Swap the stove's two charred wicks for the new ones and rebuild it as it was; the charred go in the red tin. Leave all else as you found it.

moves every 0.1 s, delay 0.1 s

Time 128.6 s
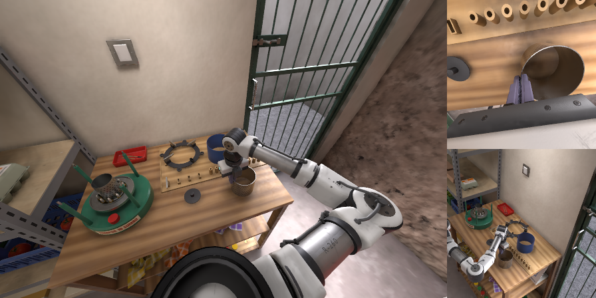C543 R509636343500600500592500540003e579582286

hold
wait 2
R500490500
R498479500
R490466499
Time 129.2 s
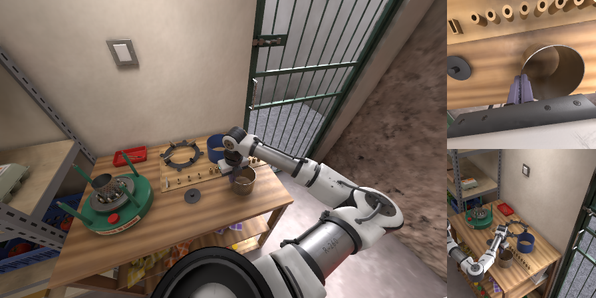C543 R509634343500600500592500540002e579582286

R480459497e491474515
R467461494
R457467492
R450472491
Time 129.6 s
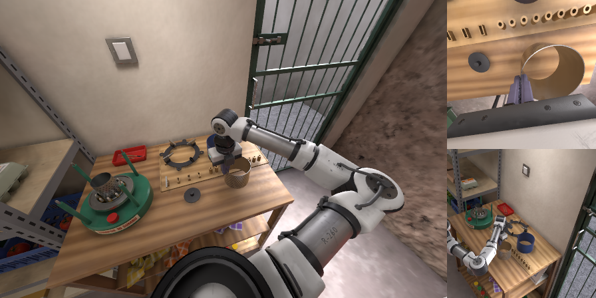C543 R499617341500600500592500540002e576572291

R448475491e470478536
R447477491e467477535
R448477491e464477533
R448477490e461480531
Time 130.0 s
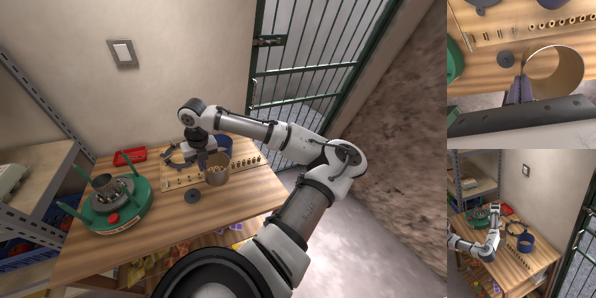C543 R478608337501600500592499540002e564564306

R448476491e458479529
R448477491e456479526
R447476491e454478523
R448476490e453480520
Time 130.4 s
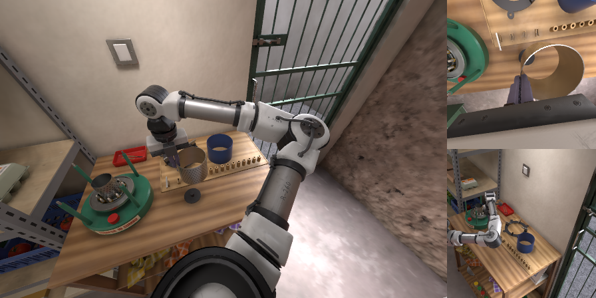C543 R456598333501600499592499540002e546555318

R448476490e452479516
R448477491e450480513
R448477491e449482510
R448477491e449483506
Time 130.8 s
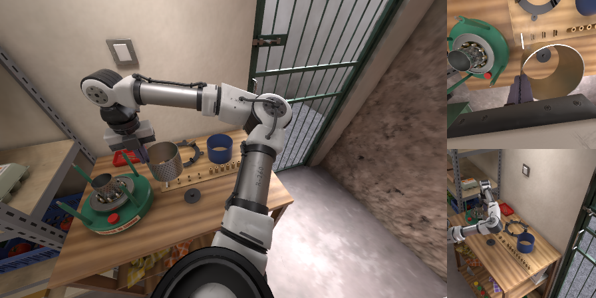C543 R435588329501600499592500540002e526547325

R448477490e448484503
R448477490e447485500
R447479490e447487497
R446485490e446491495
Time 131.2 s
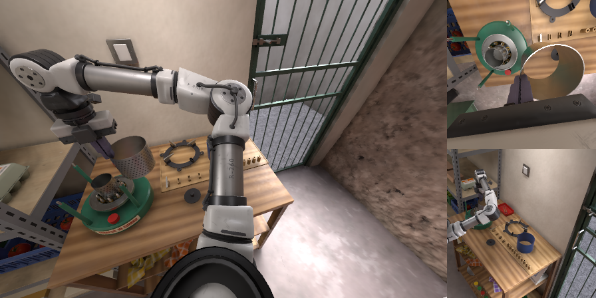C543 R413579325501600499592500540002e503540327

R445493490e446496493
R447508491e449504494
R452523492501500501500e456513497
R463539494e469518501
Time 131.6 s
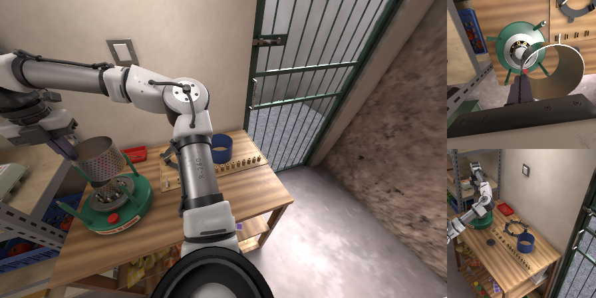C543 R391578321501600499592499540002e481538324

R475549496e480522504
R487553498e490523507
R494551499e496523508
R498540500e499519507
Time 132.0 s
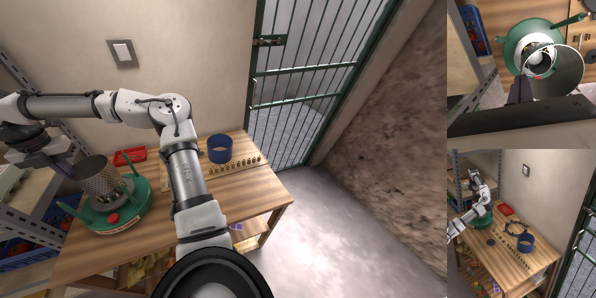C543 R381598319500600500592500540002e471547325

R500527500e500512504
R501512500
R501504500
hold
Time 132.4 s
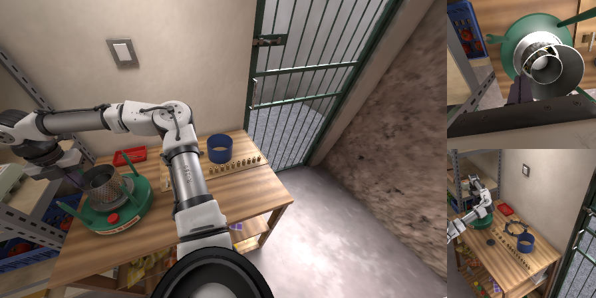C543 R381607319500600500592500540002e471552327

hold
R500501501
R499503501
R499504501
R499505501
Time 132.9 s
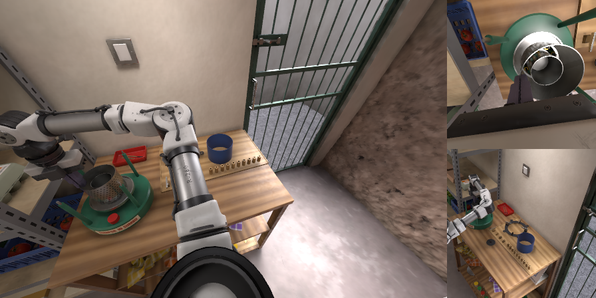C543 R381609319500600500592500540002e471552327

R500505501
R500506500
R500506499
R500506499
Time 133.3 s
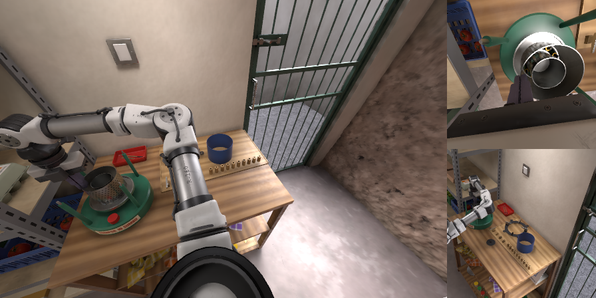C543 R380611319500600500592500540002e470554328

R501504500
hold
hold
R500500500
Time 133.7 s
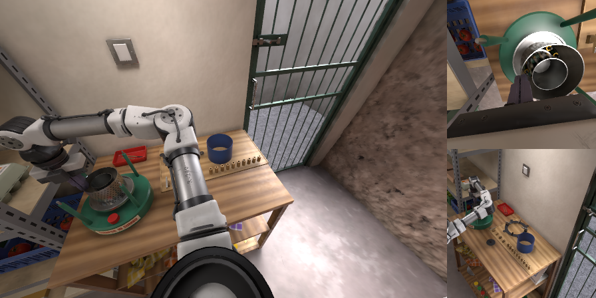C543 R380612319500600499592500540001e470555328

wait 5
R500500500500500500512
hold
hold
hold
hold
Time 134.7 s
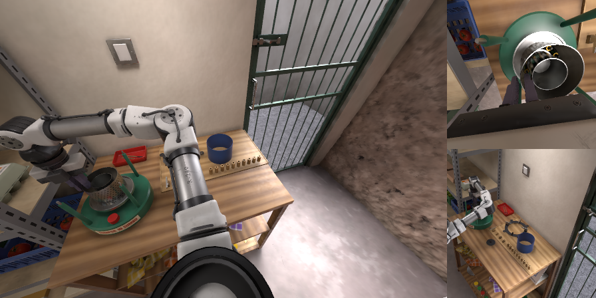C543 R380612319500600499592500540013e470555328

hold
R500491500500500500507
R500481500
R502467500500499500500
R507461501500498499500
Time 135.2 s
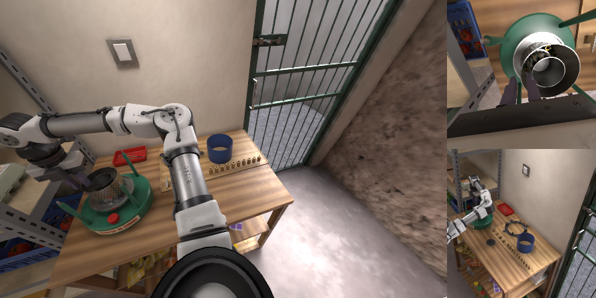C543 R381608319500600500592500540020e471553327

R523470504500492499500e521483500
R540488507500486500500
R550503510500483500500
R552512509500482500500
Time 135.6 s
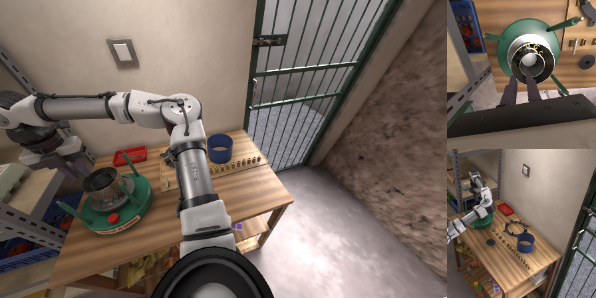C543 R390597321500600500587500550020e479548328

R552516508500481499500e552510508
R552516508500481499500e552510504
R552515509499482499500e552512501
R553516509499482499500e552516499
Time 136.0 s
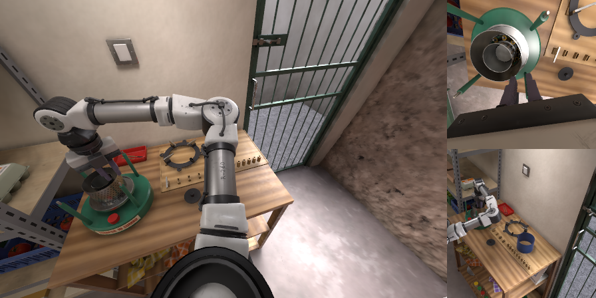C543 R411603324500600501571500571020e501552332

R553516509500482499500e553515495
R552516508500481500500e552515491
R552515509500481500500
R552516509500482499500
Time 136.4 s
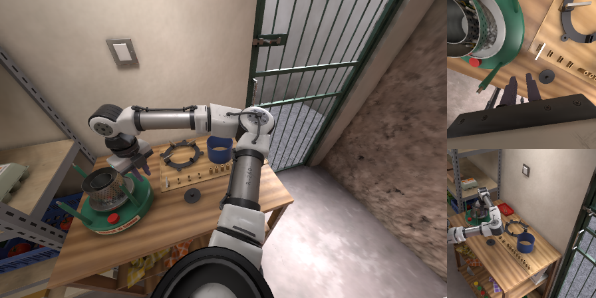C543 R433609328500600501550500587020e523558330

R551518509500483499500
R548522508500483499500
R543530507500484499500e539523480
R536539505499487499500e533522481
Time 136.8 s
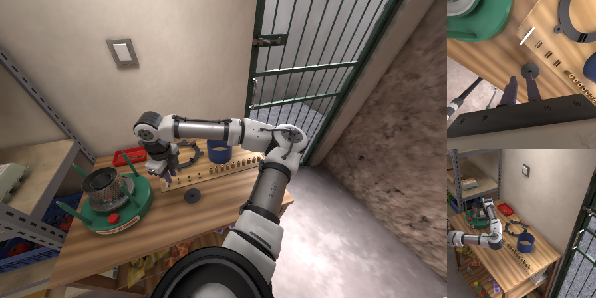C543 R454617332499600501526499597020e543567323

R525543504500491500500e523522485
R514543503500495500500
R506535501
R502524500
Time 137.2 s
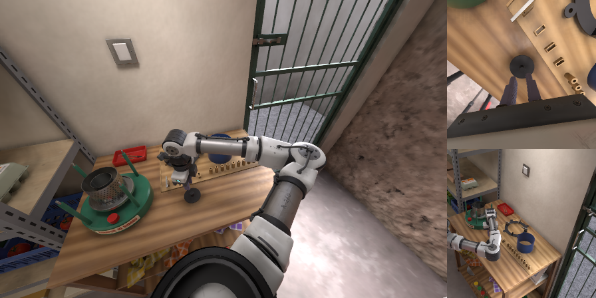C543 R465633334499600501512500599020e554577316

R500512500
R500504500
hold
hold
